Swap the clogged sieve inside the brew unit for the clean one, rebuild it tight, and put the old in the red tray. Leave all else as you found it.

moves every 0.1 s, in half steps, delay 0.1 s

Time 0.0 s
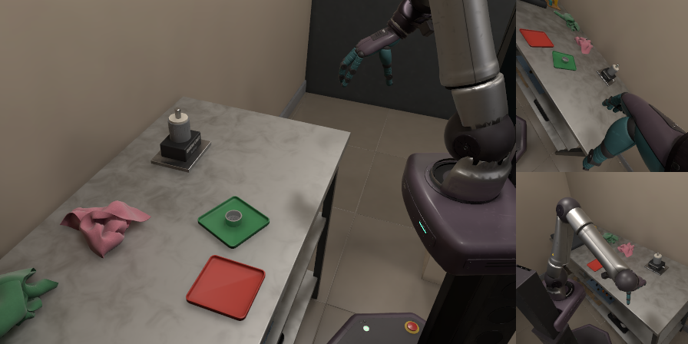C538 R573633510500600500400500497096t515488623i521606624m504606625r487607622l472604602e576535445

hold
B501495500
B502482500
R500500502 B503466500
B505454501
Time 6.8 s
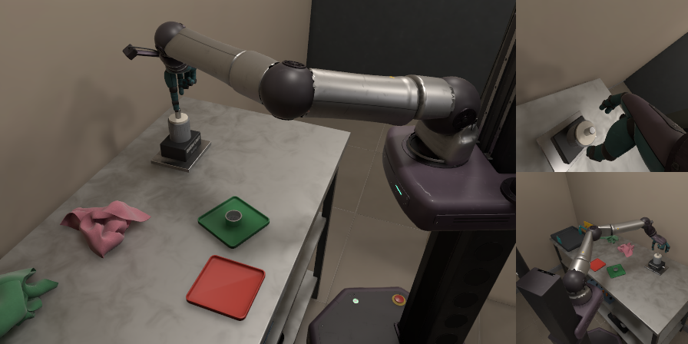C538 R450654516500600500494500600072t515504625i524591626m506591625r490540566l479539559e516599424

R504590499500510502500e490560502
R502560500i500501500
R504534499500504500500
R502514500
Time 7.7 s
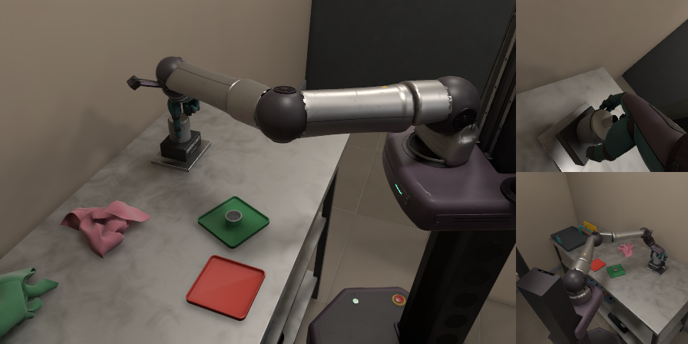C538 R450670516500600500500500600072t515503625i524590625m506590625r490540566l478539560e515607425

Rt500503500i500495500m500495500
Rt500503500i500495500m500495500
R500498502500498500500t500503500i500495500m500495500
Rt500503500i500495500m500495500
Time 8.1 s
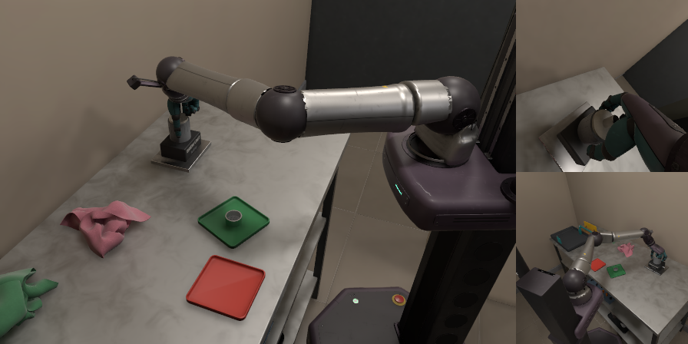C538 R450670515500600500500500600063t515506625i524584625m506584625r490540566l478539560e515607425

R502498502500496500500t500503500i500495500m500495500
R502498500500494500500t500504500i500495500m500495500
R502498500500484500500i500495500m500495500
R502498500500470500500t500499500i500499500m500499500
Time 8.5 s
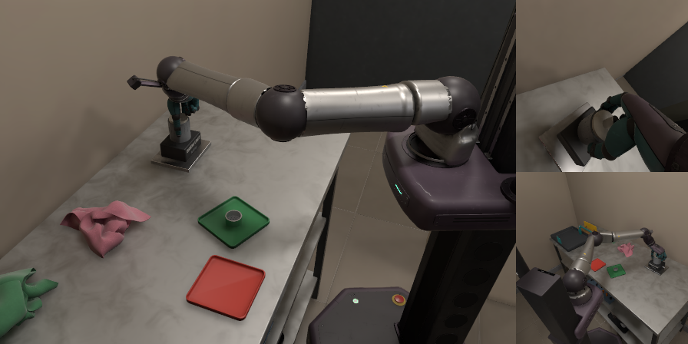C538 R450670516500600500495500600055t516509625i524579625m506578626r490540566l478539560e515606424

R502498500500444500500t500509500i499495500m500496499r500500499l501500499
R502498500500420502500t500520498i499491499m500492498r500500497l501500497e516392517
R502500500500406502500t501527496i499486498m500487496
R504500499500402502500t501525496r500500497l501500497
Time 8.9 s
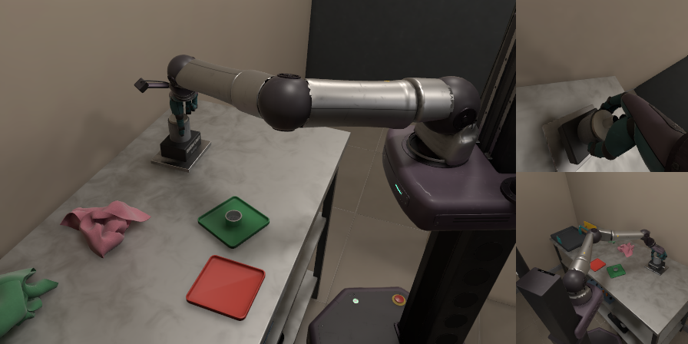C538 R450670516500600499456501590051t516512625i524579626m506577625r490540563l479539558e517591427

R504500499500404500500t501526495i499483497m500485496r500500497l500500497
R504500499500406500500
R504500497500406500500r500500497l500500498
R505498497500400502500r500500497l500501498e557438666
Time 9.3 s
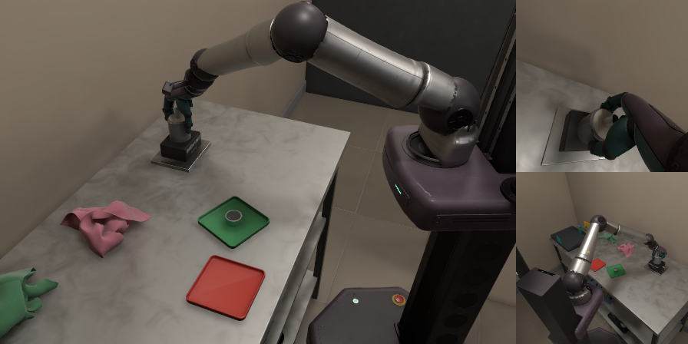C538 R450670516501600500415501553051t516513624i524579626m507577625r490540560l479539555e525568451

R505498497500390502500
R505498497498382502500t500524496m499484496r500501498l500501498
R505498497498378502500
R508498498498378500500
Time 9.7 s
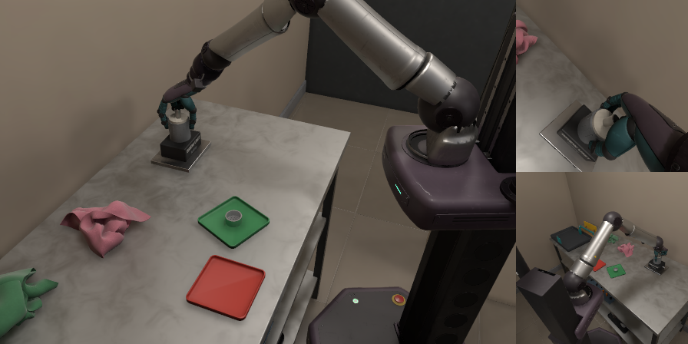C538 R449669516500600501401500489051t515513624i524579626m506578625r491541558l478541552e531567475

R508498498498378500500r499501499l500501499e490588582
R508498500498384500500
R510498500498394500500
R511498502500404498500t503525496r500502499l500500499
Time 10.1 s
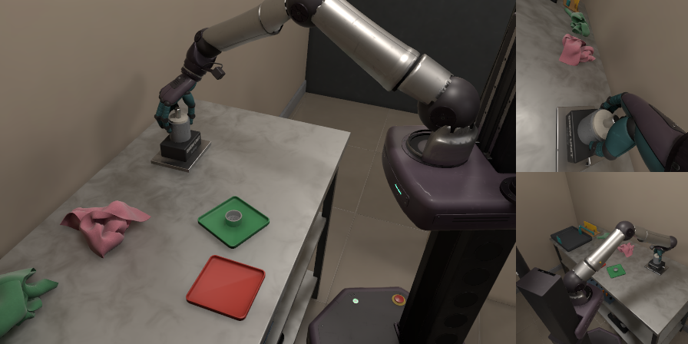C538 R449669515499600500425499433051t514512624i524579626m506578626r490541557l478542552e529582487

R511500502500420498500
R511500502500436498500
R511500502500458498500
hold
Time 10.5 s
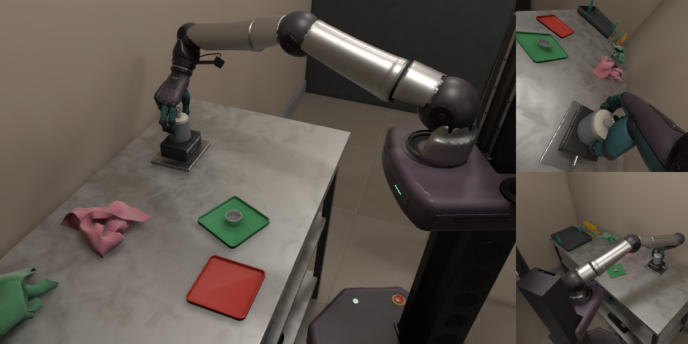C538 R449669515499600500463499407051t515512624i524579626m506578626r490543556l478542551e527602493

hold
R511500504
hold
hold
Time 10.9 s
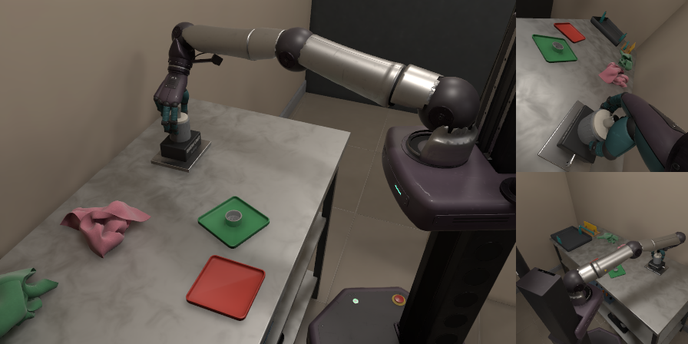C538 R449669515499600500469499405051t515513624i524579626m506578626r490543556l478542551e526605493

R504498499500500500500
hold
hold
hold
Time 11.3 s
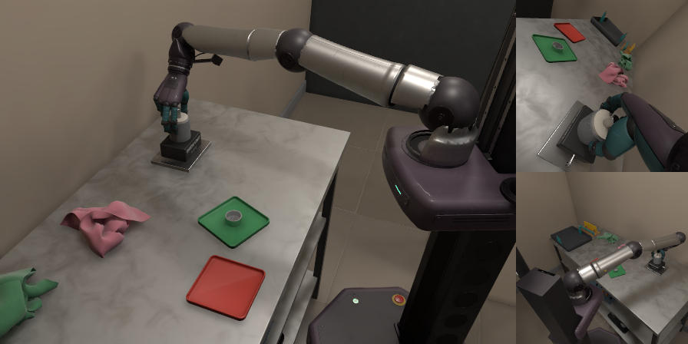C538 R449669515498600500469499405051t515512625i524579626m506577626r490543556l478542551e526605493

R504498497500500500500
Rt503525496i498483497
hold
R504498499
Rt502521497i498487498m500488497
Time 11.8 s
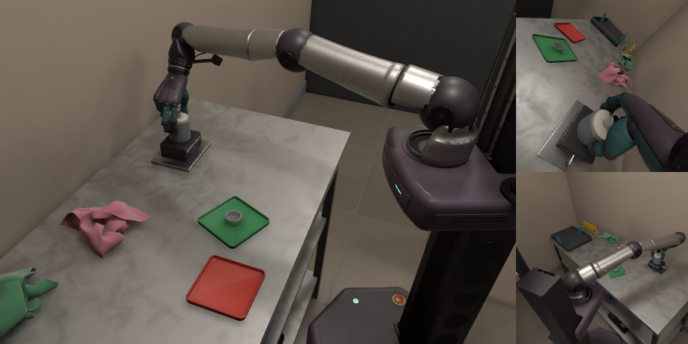C538 R449669515498600500469499405051t516512625i524578626m506577626r490543556l478542551e526605493

R509498502500502498500t501508499i499495499m500496499
R513500504500504498500t500499500i500501500m500501500
R513500506500506498500t500497500i501503500m500503500
R511500504500510498500t500495500i501504500m500504500
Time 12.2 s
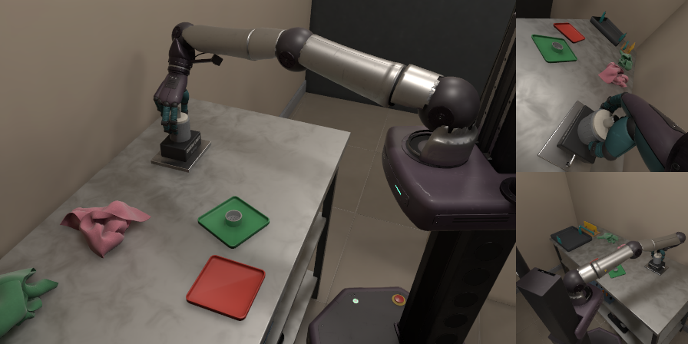C538 R449669515499600499467499406057t515510624i524582626m505581626r490543556l478542551e526604493

R507500503500528498500t500493500i500508500m500509500r500499502l500499501
R504498501500548500500t500497500m501508499r500498506l501498505
R504498497500564500500m501506499r500498504l501499504
R503496495500580500500t500501500i500500499m501501500r500497504l501499503
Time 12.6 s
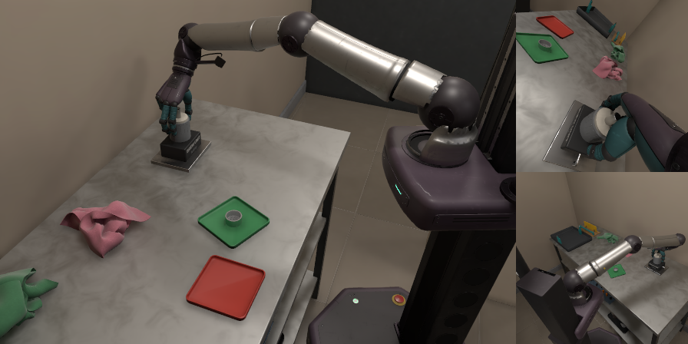C538 R450669516499600499446499416069t515505624i524589626m506589625r490541560l478540555e528590491

R504498497500598500500t500501500i500499500m500498500r500498504l501498503
R504496499502616500500e519386433
R506498499502624500500i500499500l500500502
R504496497502628500500r500501502l500500501
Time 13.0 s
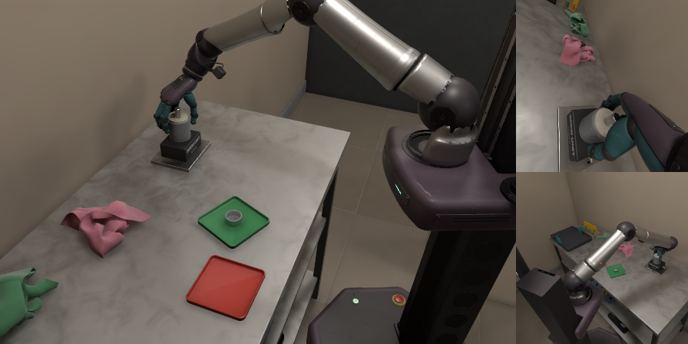C538 R450670515500600499404500473066t515506624i524587625m506588625r490539564l479538558e532571481

R504498499500628500500l500501501
R504498499500624500500l500500501e469476365
R504498499502614500500
R500496500502604500500r500500501l500500501
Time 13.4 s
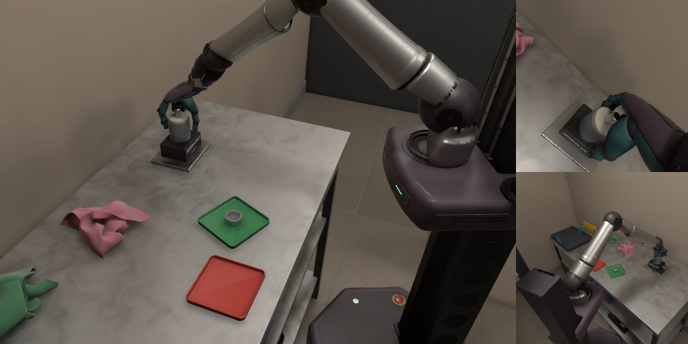C538 R451670515500600498407501536066t515506624i524587625m506587625r490540565l479539559e529565461

R498494500502596500500
R498494500502592500500
R495492497504592499500
R495494497504596499500e460666379
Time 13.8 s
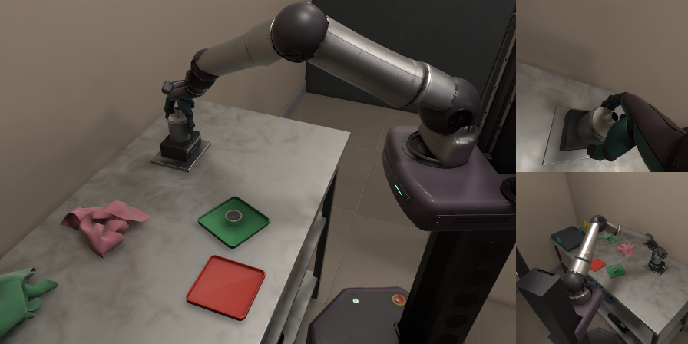C538 R451669516499600498447501585066t515506624i524587625m506587625r490540566l478539559e520581434

R495494495504602499500
R497498495502608498500
R499500496502618498500
R502502500500618498500
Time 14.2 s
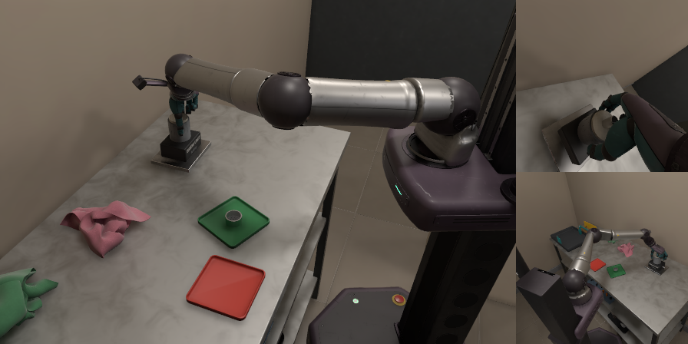C538 R450669515498600499500501600066t515506624i524587625m506587625r490540566l478539559e515604426

R502502500501612496500e483564609
R504502499499602496500
R504502499499584496500
R506502499498566498500
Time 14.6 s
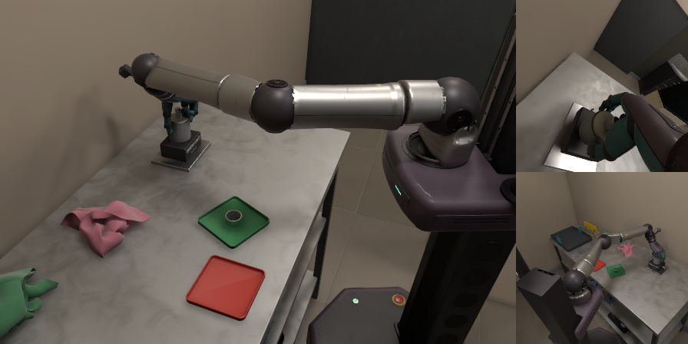C538 R449669516499600500559501581066t515506624i524587625m506587625r490540566l478539559e512612445

R508500498498542498500
hold
hold
hold
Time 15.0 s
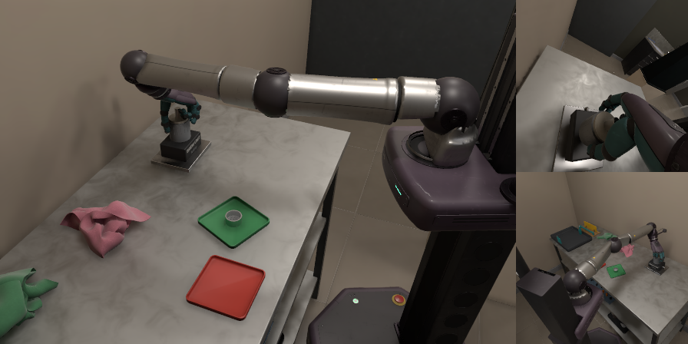C538 R450669516499600500573501569066t515506624i524587625m506587625r490540566l478539559e513614458

hold
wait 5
Rt500505500i500494500m500495500
R504498497
R502498498500498500500i500494500m500495500
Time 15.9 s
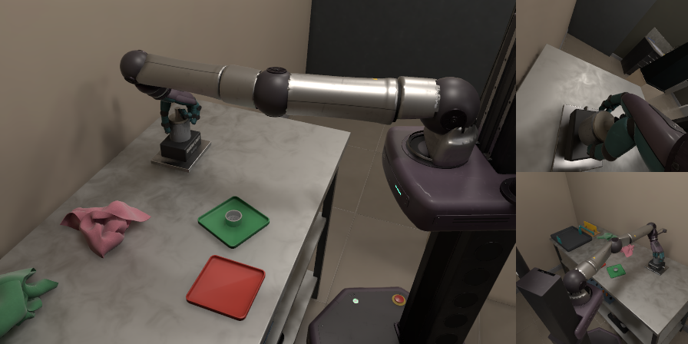C538 R450669515499600499573501569060t515509624i524582625m506584625r490540566l478539559e513614458

R501498496t500499500i500495500m500495500
R502498498500496500500i500495500m500495500
R504498497500494500500i499500500m500495500
R502498498500484500500t500503500i500499500m500499500
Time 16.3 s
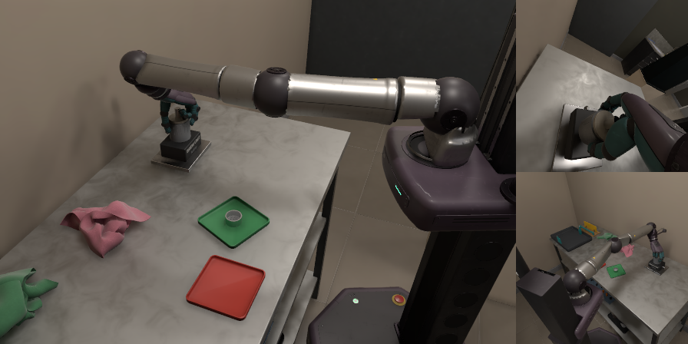C538 R450669515499600499571501570056t515508624i524579625m506579625r490540566l478539559e513614457

R502498498500470500500t500512500i499495500m500496499r500500498l500501499
R502498498500446502500t501519498i499491499m500492498r500500497l501500497
R502498498502424502500t501520498i499489499m500490498l501501497e500488367
R504498497502406502500t501521497i499488498m500489497r500500497
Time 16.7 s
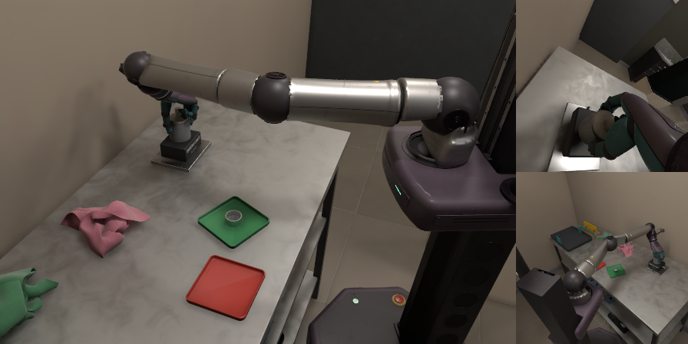C538 R450669515499600499555502583052t515512625i523579625m506579625r490540564l479539558e512611441

R504498499502392500500i499487498m500488497r500500497l501501498
R504498499502384502500r500500497l500500498
R504498499502382502500r500500497l500500498
R504498499504386501500e527368501
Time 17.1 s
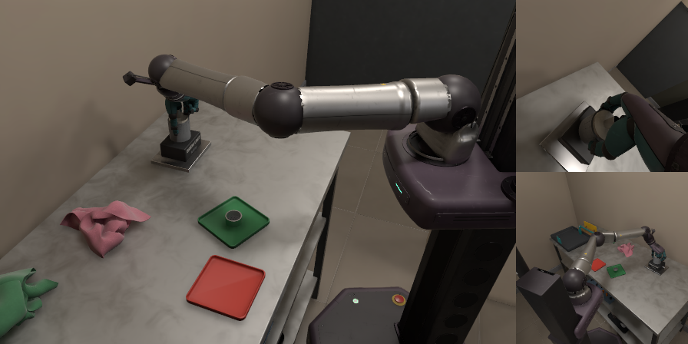C538 R450669515499600498495502600052t516512625i524579625m506579625r490540561l479540555e515601425

R506500499502392502500t500520497m500489498r500501497l500501498
R506500499502398502500
R506500499502402500500
R505500497502402500500r499501498l500501498
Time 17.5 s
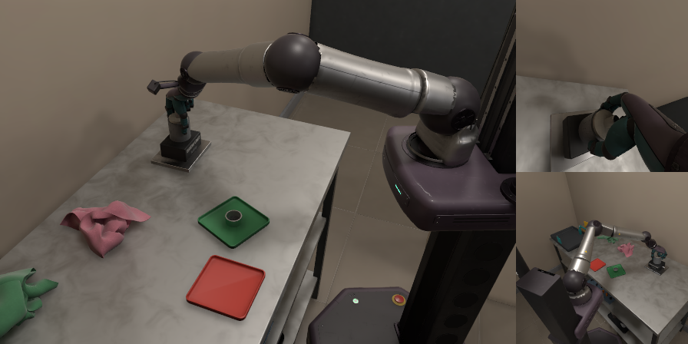C538 R450669515500600499437501577052t517512625i524579625m506579625r490541558l479541553e521575438

R505500497500402500500e567410683
R505500497500392502500
R504498497498384502500t498518497r500502499e555486666
R504498497498376502500
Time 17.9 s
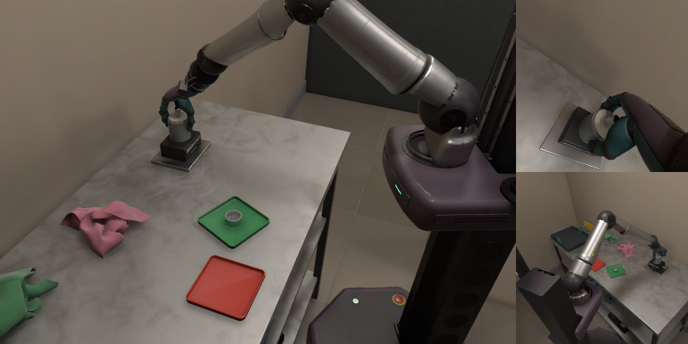C538 R450669515501600500404501528052t516513624i524580625m506580625r490541556l478542551e532564469

R504498499498374502500
R504498499498374502500
R506498501498376502500
R506498501498384500500t502520497e476614562
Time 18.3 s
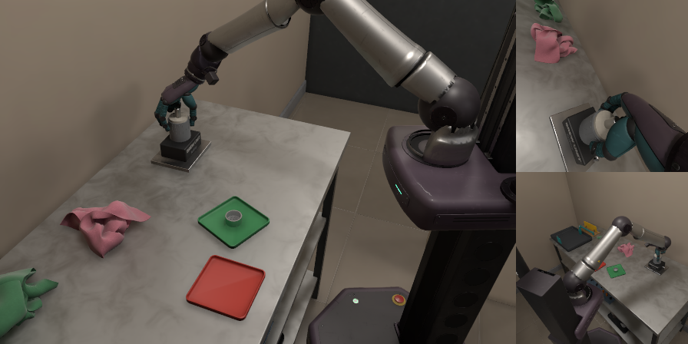C538 R449669515500600501415500448052t514512624i523578625m506579625r490543556l478542551e533574486

R506498501498394500500
R504498501498408500500
R504498501498426500500
R506500501500448500500
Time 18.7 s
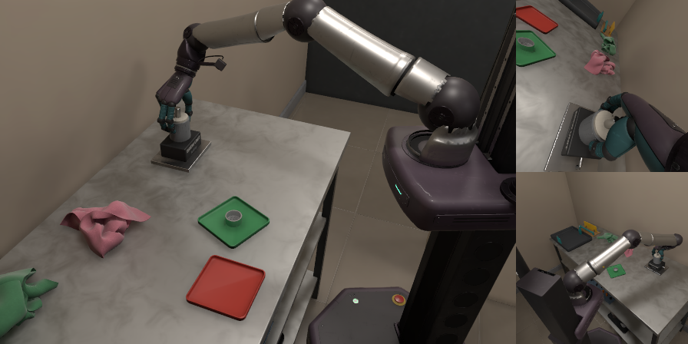C538 R449669515499600500452500412052t515512624i524578625m506579625r490543556l478542551e528595493

R506500501500472500500
hold
hold
hold
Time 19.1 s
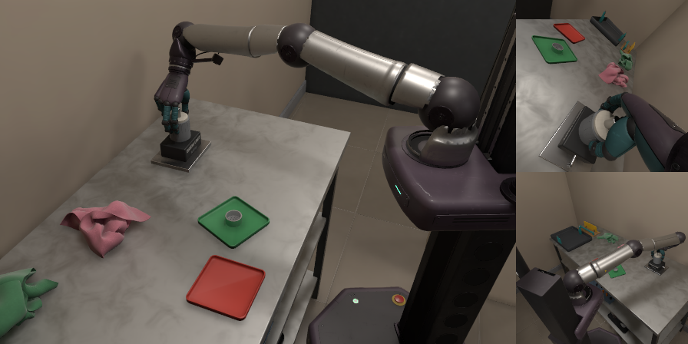C538 R449669515499600500468499405052t515512624i524578625m506579625r490543556l478542551e527603494

hold
Rt501511499i500494499m500494498
R504498501500502500500t500501500i500499500m500499500
R504498501500506500500t500498500i500502500m500502500
R504498501500512500500t500496500i500504500m500504500
